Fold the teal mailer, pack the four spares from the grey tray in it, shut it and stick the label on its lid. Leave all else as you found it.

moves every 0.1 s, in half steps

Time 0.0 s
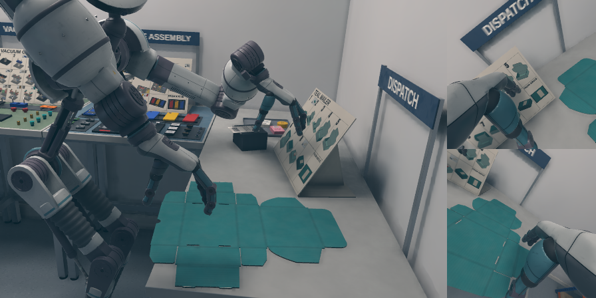C521 R475617457500600500599500490119t521487652i530630654m506630655e376476459 L546607568500600500401500510119t521513652i530370654m506370654e506612668

hold
R500494500 L500492500e495506491
R500478500e490486498 L500476500e485508476
R502460499499500498500e485474494 L500458500500500497500e479500468
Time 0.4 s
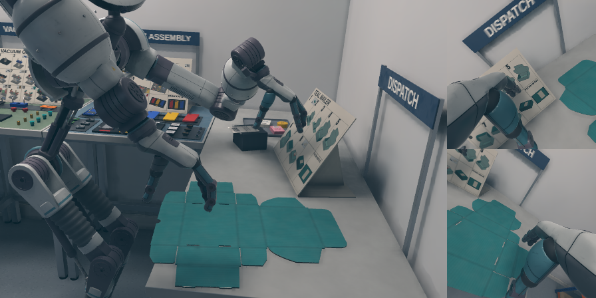C521 R476614457500600500599500490119t521487652i530630654m506630655e375475459 L547603568500600500401500510119t521513652i530370654m506370654e504613666

R500446500500500497500e486460499 L499444498e477488465
R498442501e488452502 L498440501e477480465
R500448500e490456498 L500446500e477474472
R500454500500500500500e492460494 L500454500e477472478
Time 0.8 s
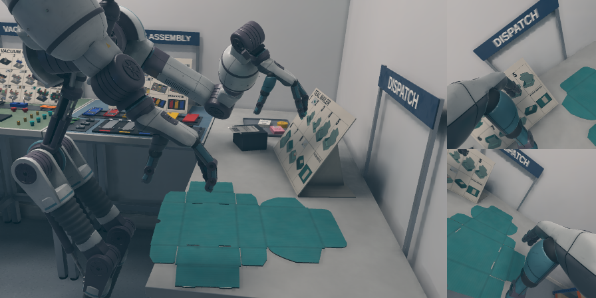C521 R476603457502600500599498490119t521487652i530630654m506630655e372465459 L546592568501600499401501510119t521513652i530370654m506370654e500609659

R500458500e494462489 L502460499e472474479
R500462500e496466485 L500464500e467476478
R500474500e495478475 L499476498e461484480
R499492498500500503500e497496471 L499498498501500502500e461500480
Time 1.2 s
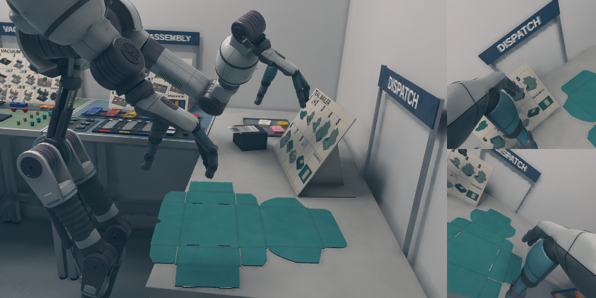C521 R476595457502600500599498490119t521487652i530630654m506630655e371458456 L547584568501600500401501510119t521513652i530370654m506370654e493604654

R500504500e500506482 L500512500e473514483
R500506500e502504496 Le490514490
Re498498504
hold
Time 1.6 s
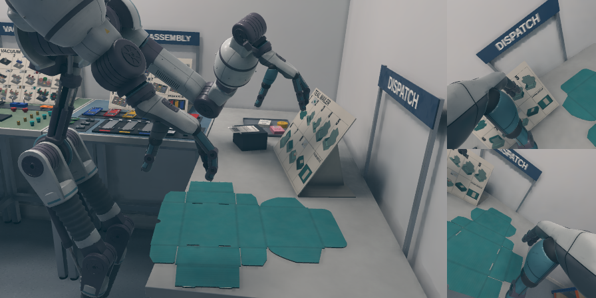C521 R476596457500600500599500490119t521487652i530630654m506630655e371459453 L547586568500600500401500510119t521513652i530370654m506370654e489606652

hold
B499499500
B498497500
B497494501
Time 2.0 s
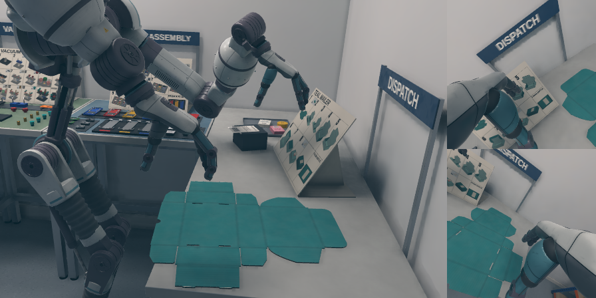C521 R475596456500600500599500490119t521487652i530630654m506630655e371459453 L546586568500600500401500510119t521513652i530370654m506370654e489606651

B496490502
B494487502
B492484502
B490481503
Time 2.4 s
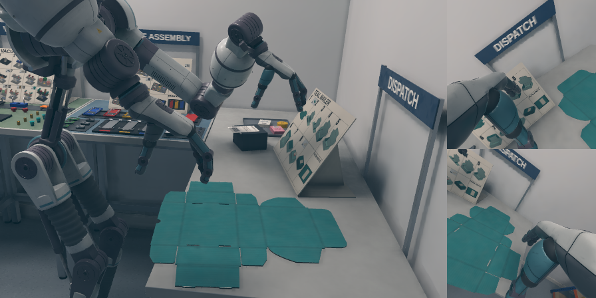C521 R473596451500600500600500491119t521487652i530630654m506630655e369459448 L543586563500600500400500510119t521513652i530370654m506370654e486606647

B489478503
B488476503
B487473504
B486471505
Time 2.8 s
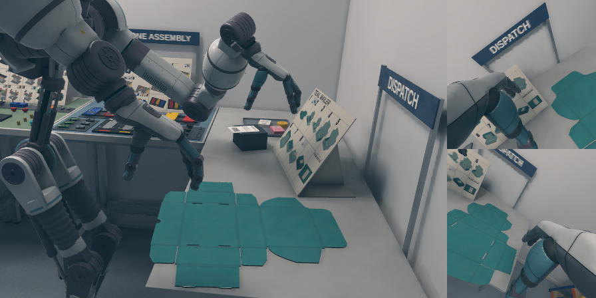C521 R468596442500600500600500492119t521487652i530630654m506630655e364459438 L537585555500600500400500508119t521513652i530370654m506370654e479606638

B485469505
B483467505
B482465505
B482464505
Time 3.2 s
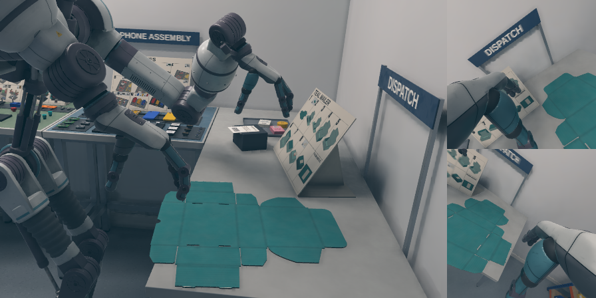C521 R462596431500600500600500493119t521487652i530630654m506630655e358459425 L530585545500600500400500507119t521513652i530370654m506370654e470606627

B482462505
B481461506
B481461506
B481460506
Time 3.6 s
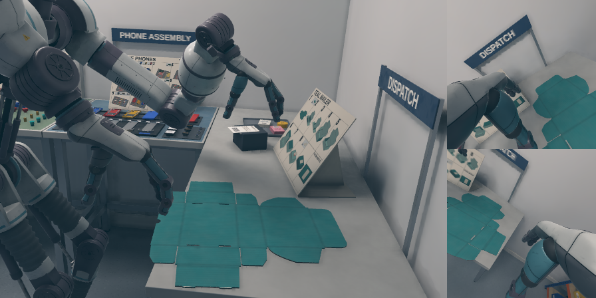C521 R455596415500600500600500495119t521487652i530630654m506630655e351459409 L520585530500600500400500505119t521513652i530370654m506370654e460606613

B480460506
B480460506
L499500498 B480461506
B481461506
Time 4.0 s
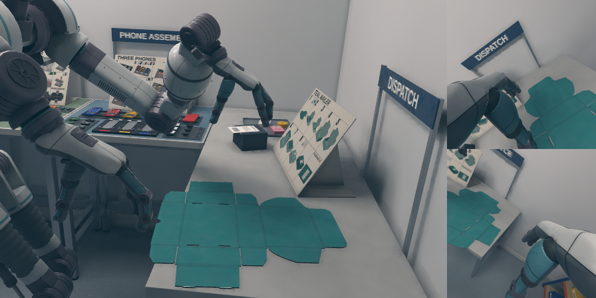C521 R448596400501600500600499497119t521487652i530630654m506630655e345459392 L511585516500600500400500503119t521513652i530370654m506370654e449606598

B481462505
B482463505
B483464505
B483466505
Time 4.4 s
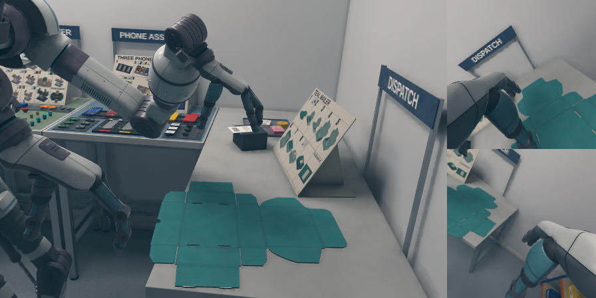C521 R442596386501600500600499498119t521487652i530630654m506630655e339459376 L503585503500600500400500502119t521513652i530370654m506370654e440606584

B484468505
B485470505
B486472504
B487474504
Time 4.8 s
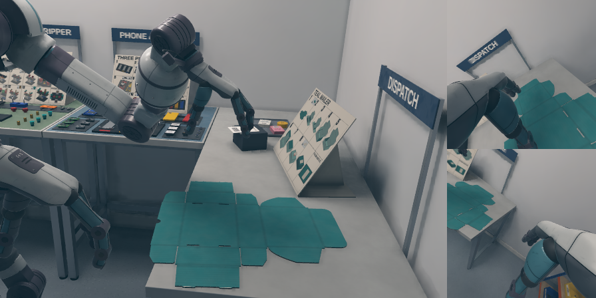C521 R437596375501600500600499500119t521487652i530630654m506630655e334459363 L497585493500600500400500501119t521513652i530370654m506370654e432606572

B489477503
B490480503
B491483503
B493485502
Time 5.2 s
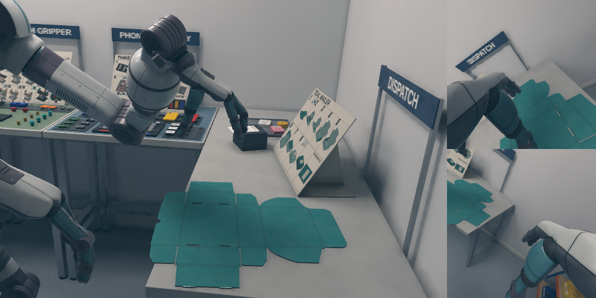C521 R434596368501600500600499501119t521487652i530630654m506630655e331459355 L492585486500600500400500500119t521513652i530370654m506370654e427606564

B495488501
R501500502 B496492501
B497495501
hold
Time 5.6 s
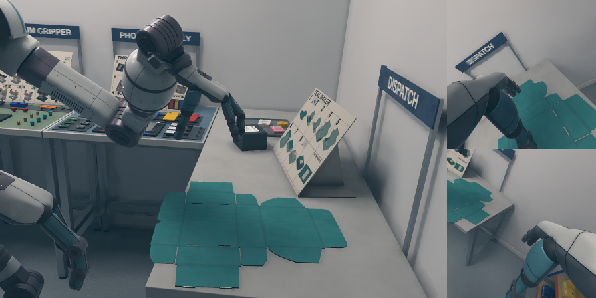C521 R433596365501600500600499501119t521487652i530630654m506630655e329459351 L491585483500600500400500499119t521513652i530370654m506370654e425606561

hold
hold
hold
hold
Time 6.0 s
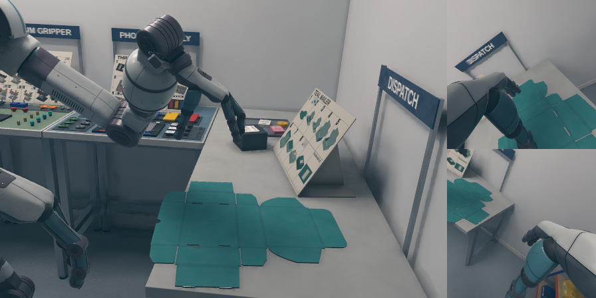C521 R433596366500600500600500501119t521487652i530630654m506630655e329459351 L491585484500600500400500499119t521513652i530370654m506370654e425606561

hold
hold
hold
hold
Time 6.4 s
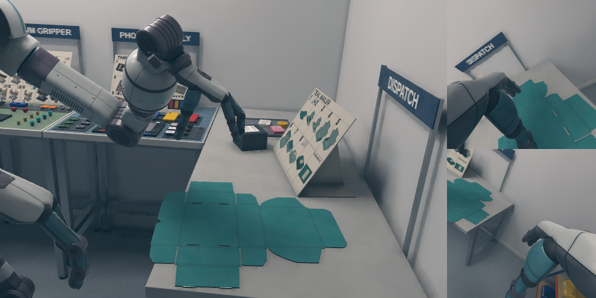C521 R433596365501600500600499501119t521487652i530630654m506630655e329459351 L491585484500600500400500499119t521513652i530370654m506370654e425606560

Li499500500m500502500
Li497500500m500524498
Li494500500m500554482
Li493500499m502565454
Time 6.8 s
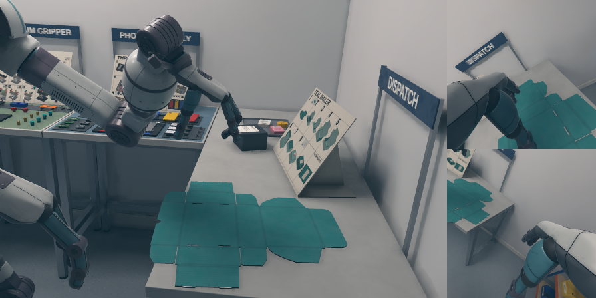C521 R433596365501600500600499501119t521487652i530630654m506630655e329459351 L491585484500600500400500499101t521514652i525371653m506414643e425606560

Lm503545450
Lm502518466
hold
Lm500502492
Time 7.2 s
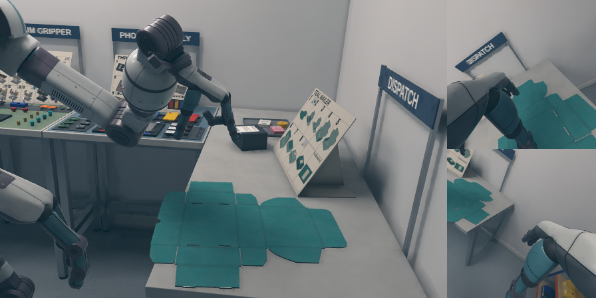C521 R433596365501600500600499501119t521487652i530630654m506630655e329459351 L491585484500600500400500499084t521514652i522374654m508445598e425606560

Lm500501494
Ri499500500m500498500 Lm500500496
Ri497500500m500476498
Ri494500500m500446482
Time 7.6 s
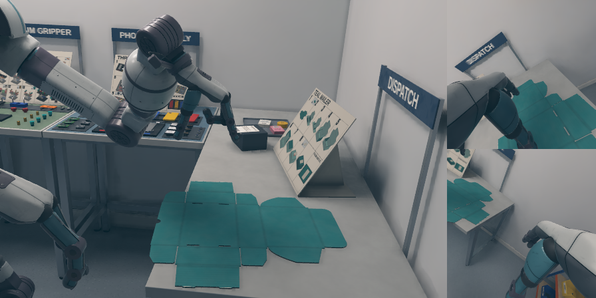C521 R433596365501600500600499501114t521486652i528629653m506613653e329459351 L491585484500600500400500499083t521514652i522374654m508446593e425606560

Ri493500499m502435454
Rm503455450
Rm502482466
hold
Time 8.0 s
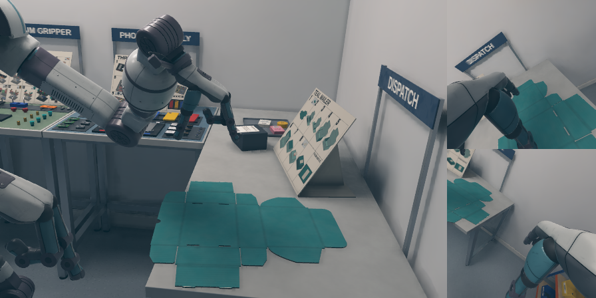C521 R433596365501600500600499501084t521486652i522626654m508555600e329459351 L491585484500600500400500499083t521514652i522374654m508446593e425606560

Rm500498492
Rm500499494 Li500501500
L482520510500500497500t500497501i500504501e492504535
L456554525501500494500t500493501i500506500e470522571
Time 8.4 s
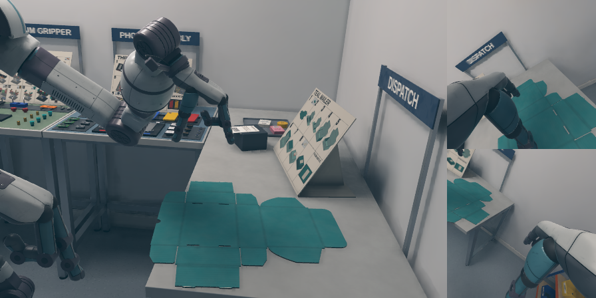C521 R433596365500600500600500501083t521486652i522626654m508554593e329459351 L489588485502600501400502499079t522512652i522381656m508446593e425606563

L439578539499500493500t500490501i499506499e444548580
L436580545498500494500t500490501i500507499e430558572
L436580545498500494500t500490500i500508499
L439584542501500494500t500490500i500509500
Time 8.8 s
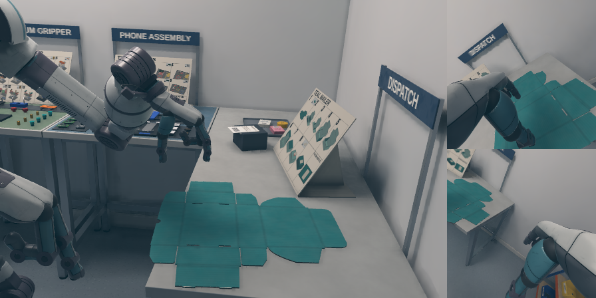C521 R433596365501600500600499501083t521486652i522626654m508554593e329459350 L475606494508600500400508499060t522498654i522391655m508446593e411617580

L442586540501500494500t500490499i500510495
L445584540501500494500t500491499i501510490
L448582537501500494500t500491493i502509485e416530568
L454582532501500494500t501489486i502508486e422522563
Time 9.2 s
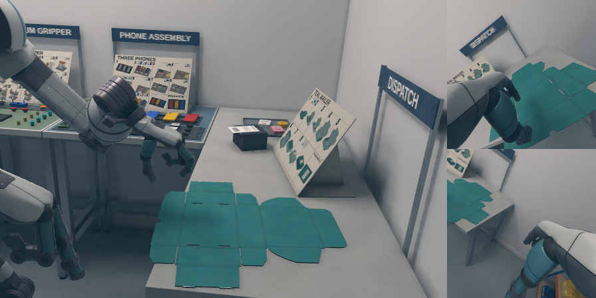C521 R433596365501600500600499501083t521486652i522626654m508554593e329459350 L464624502512599500401512499039t522485649i523405641m508446593e392626594

L466580525499500496500t502490483i501503492e418530541
L475582517t501495490i501503497e422532525
L486580511t501495494
L494580505502500499500t500499500m500500499
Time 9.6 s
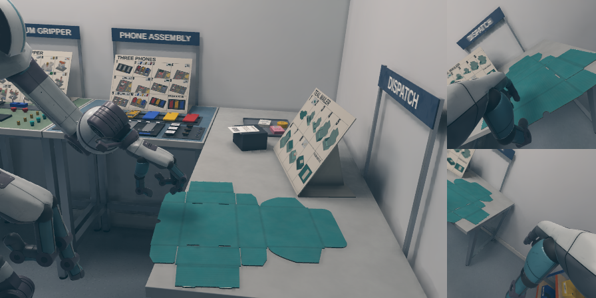C521 R433596365501600500600499501083t521486652i522626654m508554593e329459350 L459639506514599500401514500029t524476635i525409636m508446593e377632601

L497560500t501493498i501507498m500500497
L498528501t500500498i500500499m501500500
Lt500500499i500501499m500500501
Lt500501500i500497501
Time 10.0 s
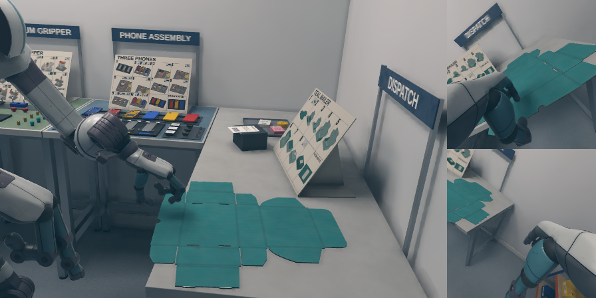C521 R433596365501600500600499501083t521486652i522626654m508554593e329459350 L459647506514599500401514500025t524474634i525411635m508446593e372633602

hold
Lt500500499
R502500499
R503502497
R505504496499500498500
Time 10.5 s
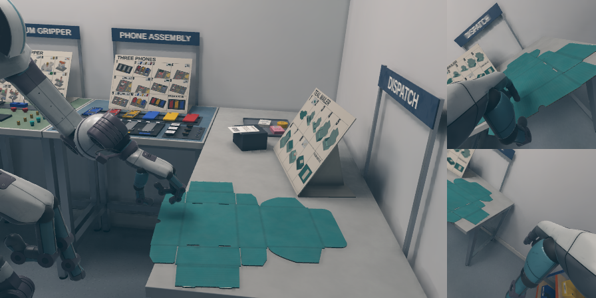C521 R433596365501600500600499501083t521486652i522626654m508554593e330459350 L459646506514599500401514500026t524474633i525410635m508446593e372633602

R506506495
R509506492499498498500
R511508491497498497500e495522484
R512508490e488532476
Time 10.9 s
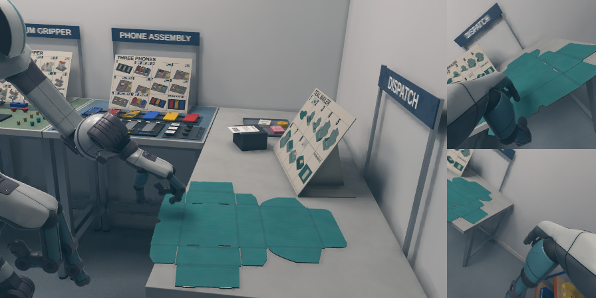C521 R435598363502600499600498502083t521486652i522626654m508554593e329462348 L459647506514599500401514500026t524474633i525410635m508446593e372633602

R514510489496500498500e491534476
R517510486495498497500e495534475
R518516488495498497500e496540473
R520514486496498495500e492544471
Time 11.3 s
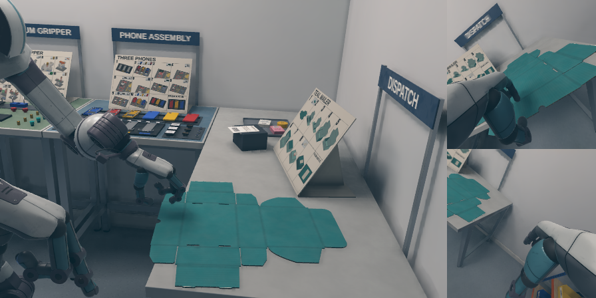C521 R438600361504600496600496503083t521486652i522626654m508554593e328469343 L459646506514599500401514500026t524474633i525410635m508446593e373633602

R520520486496498498500e496548470
R523518487495498497500e496552470
R524522488495498497500e496558470
R526524487496498498500e498562468
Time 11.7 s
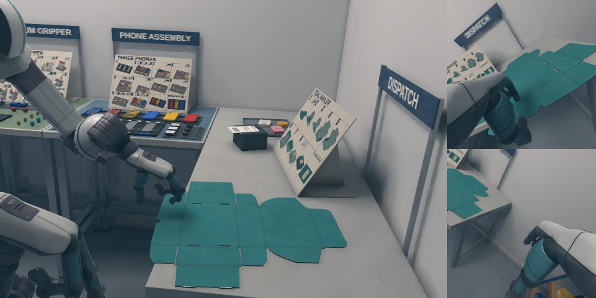C521 R444605357506600492600494505083t521486652i522626654m508554593e327480336 L459647506514599500401514500026t524474633i525410635m508446593e373633602

R527526489494498499500e499568467
R530524489493496498500e498568468
R528530493494496499500e503572472
R531530493494496499500e503576472
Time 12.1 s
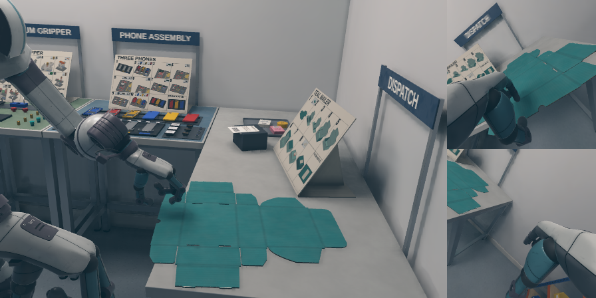C521 R449610355506599489600494507083t521486652i522626654m508554593e328494330 L459647506514599500401514500026t524474633i525410635m508446593e373634602

R532534498494496499500e507578474
R533534499494496499500e509580477
R531538503496494501500e512584480
R533538506494494502500e517586483
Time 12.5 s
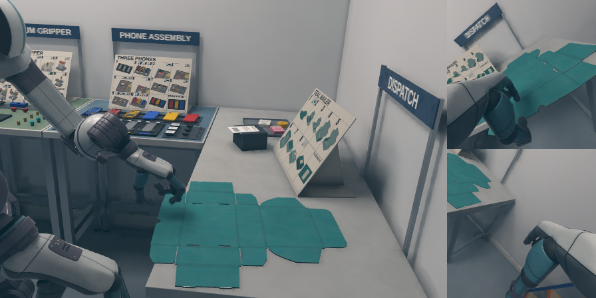C521 R457618355506599486599495512083t521486652i522626654m508554593e330512325 L459646506514599500401514500026t524474633i525410635m508446593e372633602

R536538512495492504500e523588487
R535542518495492504500e529590492
R536538522495492504500e529588494
R536542525497490505500
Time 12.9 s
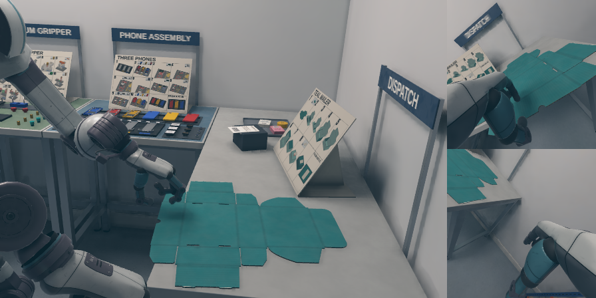C521 R464627359503598483598500518083t521486652i522626654m508554593e336531323 L459646506514599500401514500026t524474633i525410635m508446593e372633602

R538540531498488507500
R536542538498488507500
R537540542498486507500
R539536548498484507500e544580516
